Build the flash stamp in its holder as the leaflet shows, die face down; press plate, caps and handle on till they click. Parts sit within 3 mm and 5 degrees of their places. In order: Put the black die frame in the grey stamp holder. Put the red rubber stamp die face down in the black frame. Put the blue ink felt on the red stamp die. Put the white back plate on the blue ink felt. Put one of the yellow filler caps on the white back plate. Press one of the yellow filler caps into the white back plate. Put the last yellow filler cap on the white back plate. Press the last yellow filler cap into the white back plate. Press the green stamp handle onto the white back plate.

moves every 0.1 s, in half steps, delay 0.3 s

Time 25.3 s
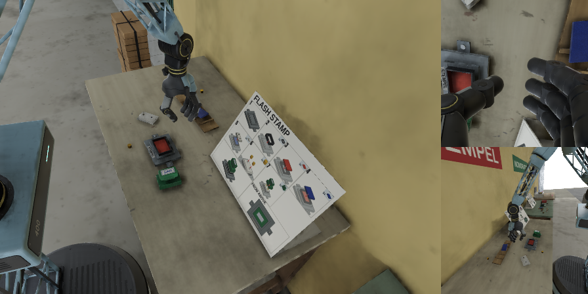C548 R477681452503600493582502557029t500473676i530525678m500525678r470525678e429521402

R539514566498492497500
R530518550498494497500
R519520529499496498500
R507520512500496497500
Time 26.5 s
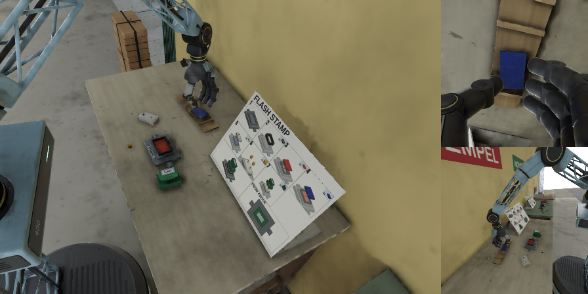C548 R493687478507599488574503567029t500473676i530525678m500525678r470525678e435542416

R499524496502500496500t500501500i500499500r500498499
R500524497t500502500
R500522497502500499500t500506498i500497499m500497499r500496499
R500518497t500499500i500501500m500501500r500501500
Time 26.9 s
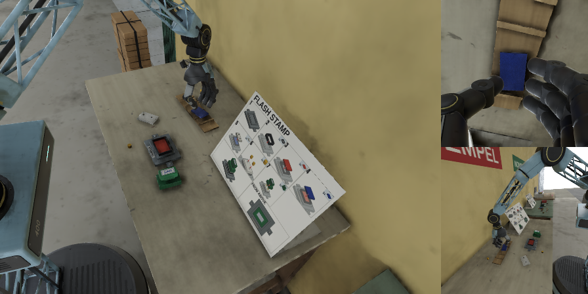C548 R493689478508599488574502567029t500473676i530525678m500525678r470524678e435543417

R500514500t500503499i500498500m500498500r500499500
R500508500t500498501i500500501m500500501r500502501
hold
hold
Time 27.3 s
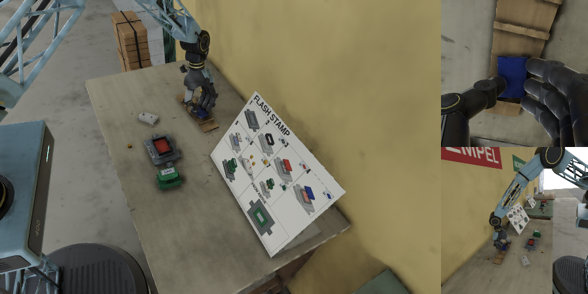C548 R493693477509599489574500567023t500477675i530523677m500523677r470521677e435545418

Rt500498501
hold
Rt500500501i500497500m500498500r500498500
Rt500504501i500494500m500495500r500495500
Rm500495500r500495500
Rt500505500i500494500m500494500r500494500
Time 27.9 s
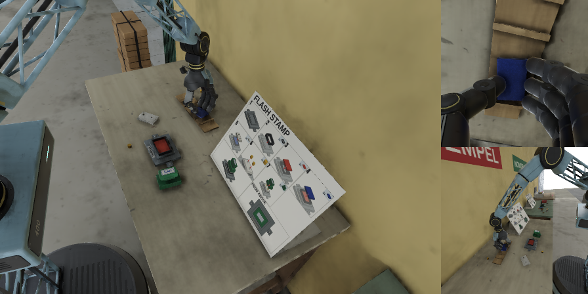C548 R493694478509599489574500567024t500476675i530523678m500524678r470523678e435546418

R502500499t500501500i500499500m500498500r500499500
R499486496t500506498i500496499m500497499r500497499
R495468486500502500500t500511495i500494497m500495497r500495497e484472489
R481454467503506500500t500515494i500492496m500493497r500493497
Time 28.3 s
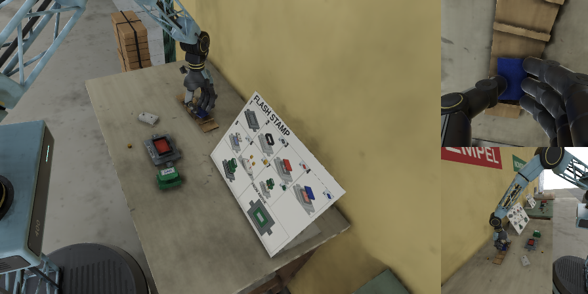C548 R493694478509599489574500567019t500477677i530519679m500519679r470519679e435545418

R470454450504508502500
R472464449504506502500
R480478463502506503500
R489490481
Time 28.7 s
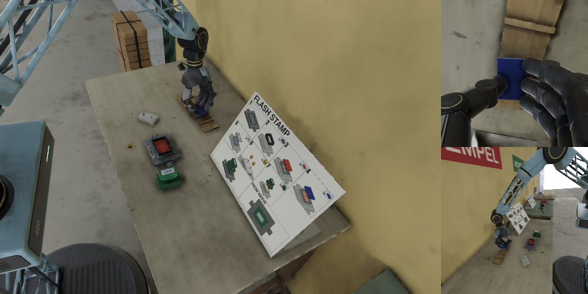C548 R490688473509599490576500565018t500477676i530519679m500519678r470519678e433540416

hold
hold
hold
R492496486
